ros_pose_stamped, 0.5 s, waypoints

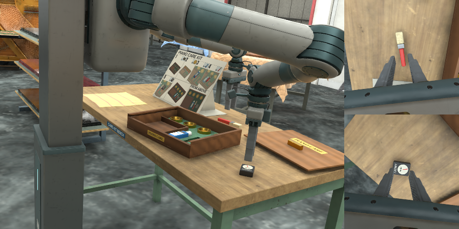R 446 -258 67, 0 0 -100, 68 73 0, 42. L 680 211 89, 0 1 -100, -93 -38 0, 35. Base. Camera -323 -1192 526, 43 86 -28, 90 -43 9
right_pose: {position: {x: 0.4456, y: -0.2575, z: 0.0668}, orientation: {x: -0.365, y: -0.931, z: -0.001, w: 0.001}}
right_gripper: {position: 0.0417}
left_pose: {position: {x: 0.6795, y: 0.2107, z: 0.0888}, orientation: {x: -0.829, y: 0.559, z: 0.002, w: 0.003}}
left_gripper: {position: 0.0346}
base: {forward: 0.0000, left: 0.0000, turn_left: 0.000}

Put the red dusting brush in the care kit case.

right_pose: {position: {x: 0.4457, y: -0.2570, z: 0.0668}, orientation: {x: -0.366, y: -0.931, z: -0.001, w: 0.001}}
left_pose: {position: {x: 0.6786, y: 0.2121, z: 0.0195}, orientation: {x: -0.829, y: 0.559, z: 0.002, w: 0.003}}
base: {forward: 0.0001, left: 0.0000, turn_left: 0.000}
